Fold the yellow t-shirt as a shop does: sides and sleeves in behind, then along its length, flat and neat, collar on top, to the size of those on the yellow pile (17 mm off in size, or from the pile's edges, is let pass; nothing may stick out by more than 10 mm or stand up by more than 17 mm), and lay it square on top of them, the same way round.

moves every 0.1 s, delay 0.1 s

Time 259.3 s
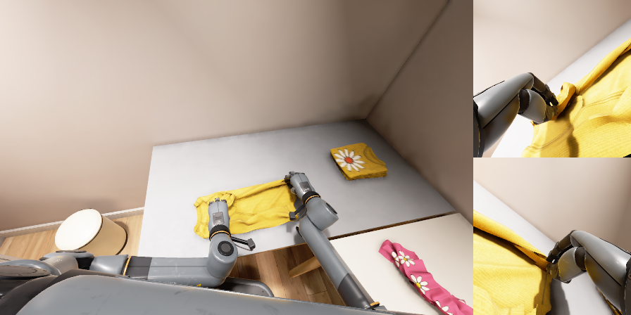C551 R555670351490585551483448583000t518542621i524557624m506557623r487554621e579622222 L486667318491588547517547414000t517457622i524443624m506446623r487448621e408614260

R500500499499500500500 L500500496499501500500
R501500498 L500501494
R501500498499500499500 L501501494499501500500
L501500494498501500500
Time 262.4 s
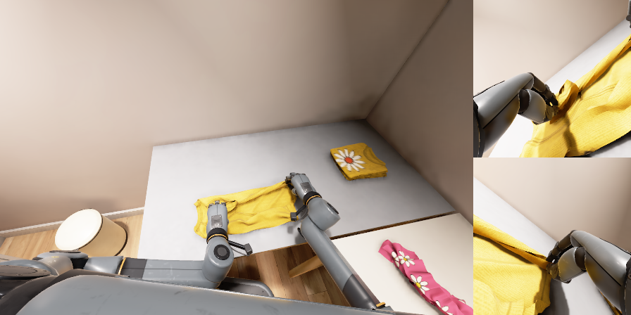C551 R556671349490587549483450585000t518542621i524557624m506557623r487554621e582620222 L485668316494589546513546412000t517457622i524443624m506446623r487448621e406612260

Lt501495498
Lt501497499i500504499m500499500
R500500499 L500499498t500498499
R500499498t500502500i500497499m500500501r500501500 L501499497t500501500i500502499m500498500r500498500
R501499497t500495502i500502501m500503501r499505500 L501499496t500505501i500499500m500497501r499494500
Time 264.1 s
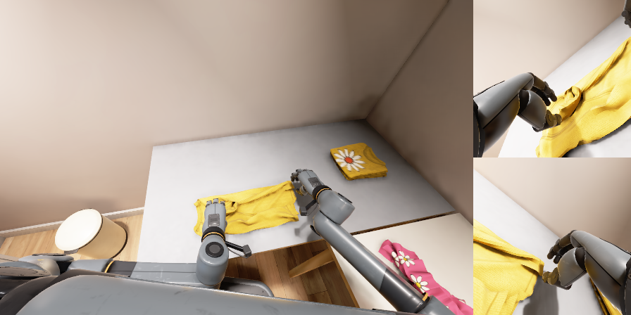C551 R561662344494594533481466592029t516524623i526569625m506569625r485569621e603609225 L485658310497594534510534407029t517476623i526431625m506430624r485431621e401609257

R506492503494500499500 L491491501494502499500m500501500
R506492504494500499500t500501500r500499500 L489491502495502499500t500499500m500499500
R506493504494500499500i500499500m500499500 L486491503495502500500i500501500m500501500
R505492505494500499500i500499500m500499500 L484492504494502500500m500502500r500501500e482481504
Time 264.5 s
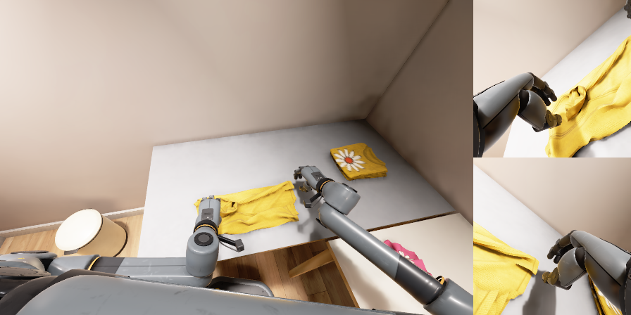C551 R564659346495597525481474595029t516524623i526569625m506570625r485569621e610602232 L481655310498597526507526404029t517476623i526431625m506430624r485431621e396605258

R505493506495500499500t501504500i500498500r500499500 L481493506494503500500t500496500i500502500m500501500e480476504
R506494507495500499500t500502500m500498500r500498500 L478493507495503500500t500498500m500501500r500502500e479473502
R506495508494500499500t500503500i500498500 L476493507495503500500t500497500
R505495509495500499500t500501500i500498500m500498500r500498500 L476493508495503500500t500494498i500504499m500502499r500503500
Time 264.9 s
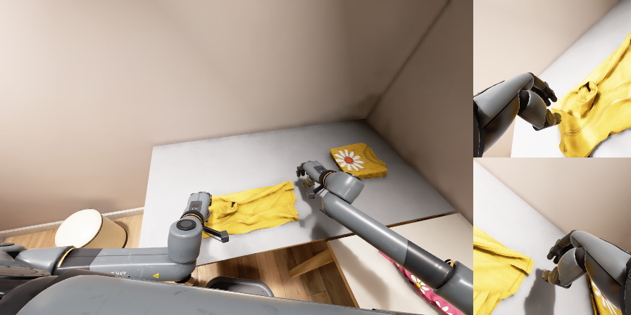C551 R566656348496598517481483597024t517527623i525567625m506568625r486568621e614596238 L472652312499598518503518402024t517473623i525433625m506432624r486432621e387595259

R505495510495500499500t500502500 L474494509495503500500t500501500i500501500m500499500
R505496510495500499500t501506498i500496499m500498499r500499500 L474495509495503500500t500497499i500502499m500501500
R503498507t500501500i500499500m500499500 L483497506t501494499i500503499m500502500
R501499502t500499500m500499500 Lt501489497i500506498m500503499
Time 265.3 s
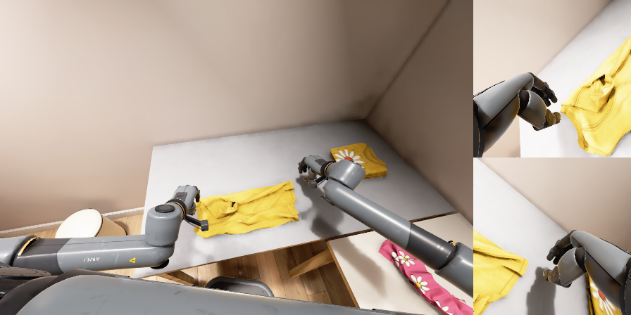C551 R568655352498599510480490598018t517531623i525564624m506566624r486566621e616592245 L461650315500599510498510401020t517470623i525435624m506432624r486435621e379580258

Lt501491498i500505499m500503499
Ri500501500 Lt499506502i500496502m500499501
Lt499510503i500495502m500500501
hold
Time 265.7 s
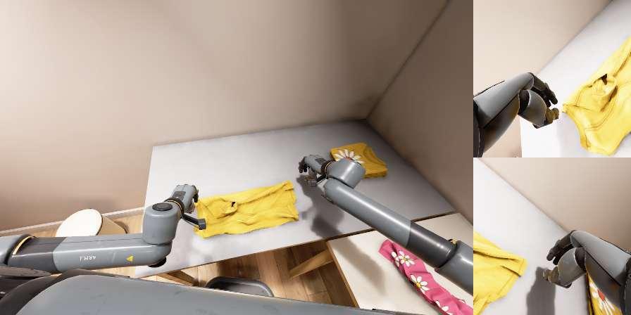C551 R568654352498599510480490598020t517529623i525565625m506566624r486566621e616591246 L461649316500599510498510401013t517465622i525437624m506434624r486435621e378578258

L499501501
hold
R500500500 L500501500
hold
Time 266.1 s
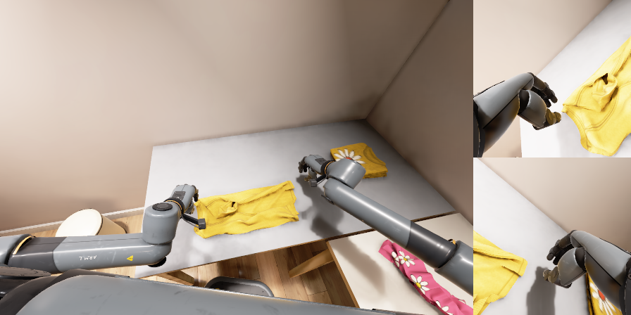C551 R568654352498599510480490598021t517528623i525566624m506566624r486566621e616591246 L461650316500599510498510401020t517471624i525435625m506435624r486435621e378578258

hold
hold
R485500497495497498500t500496500i500504500m500504500r500503500 L512500506494494498500t500505500i500496500m500496500r500495500
R471500495490494497500 L524500511489489497500t500503500i500498500m500498500r500497500e520528525
R466501495488493496500t500493500i501506500m500506500r499506500 L529501514487488498500t500508500i501493500m500493500r499493500
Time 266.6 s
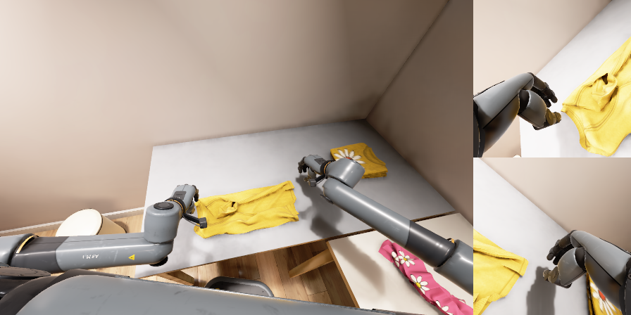C551 R566655352499600507479493597022t517528623i525566624m506566624r486566621e616591248 L463650317501600507502507400022t517472624i525434625m506434624r486434621e380581260

R468502496488493496500t500497500i500502500m500502500r500503500 L528502513487489498500t500502500i500498500m500498500r500498500
R470502495489493497500t500494500i501506500m500506500r499506500 L526502510488489498500t500506500i501493500m500493500r499494500
R472502494490494497500t500497500i500503500m500503500r500503500 L524503509489490498500t500501500i500498500m500498500r500499500
R475502494491494497500t500494500i501506500m500506500r499506500e489500522 L522504508491491498500t500507500i501493500m500493500r499494500
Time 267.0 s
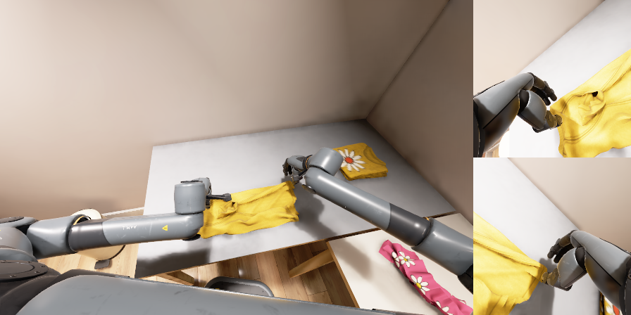C551 R552655348504599491469510594033t517522623i526572625m506572624r485572621e612592258 L474651321505599489519488403033t517478624i526429625m506429624r485428621e392594270

R477503495492495498500t500497500i500502500m500502500r500502500e490499520 L520504508492492498500t500502500i500499500m500499500r500498500
R480504496493496498500t500495500i500505500m500505500r500505500 L517505507492492499500t500507500i501494500m500494500r499493500
R482505496494496498500t500497500i500502500m500502500r500502500 L515506506493493499500t500502500i500499500m500499500r500498500
R485504496495497499500t500496500i500504500m500504500r500504500 L513506505495495499500t500507500i501493500m500493500r499493500
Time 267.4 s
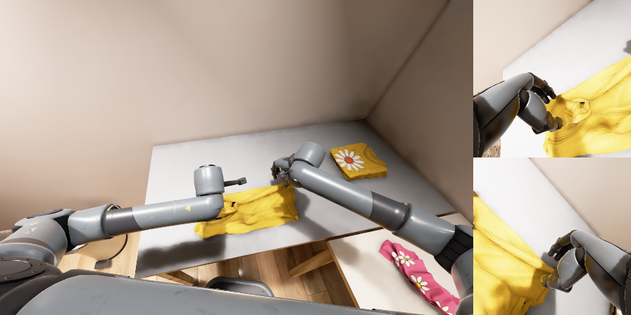C551 R543657346510597479463523590043t517517623i526577625m506577624r485577621e607592267 L483653324510597476531474409042t517483624i526424625m506424624r485423621e402601277

R489504497496498499500i500502500m500502500 L510507503496496499500t500502500i500499500m500498500r500499500
R492505497498498499500i500502500m500502500 L507507502497497499500t500505500i500495500m500495500r500496500
R495506497499499500500r500501500 L504507502
R498509498 L503509501500499500500
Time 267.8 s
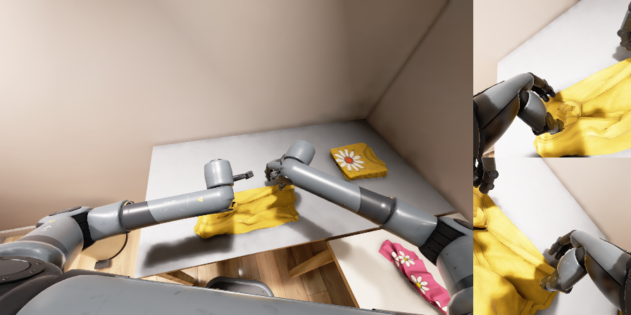C551 R538659344513596474459529587050t517513623i527580625m506580625r484580621e603593271 L488656326513595470537468413052t517487624i527419625m506419624r484419621e408604280

R500512498 L501513499
R501515499 L500516498
R501516499 L501516498
R501514498 L501514497
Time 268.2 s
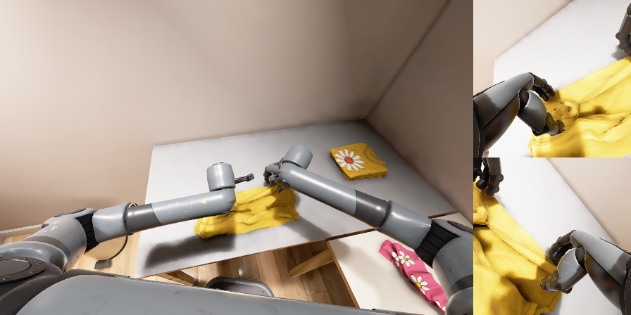C551 R537664344512596473459529587051t517513623i527580625m506581625r484581621e602595270 L489661326513595470538468413057t516490624i527417625m506416624r484417621e409605279

R501510497 L501510496e500500499
R502505495 L502505495
R503501494 L503501493
R504499492 L505500489
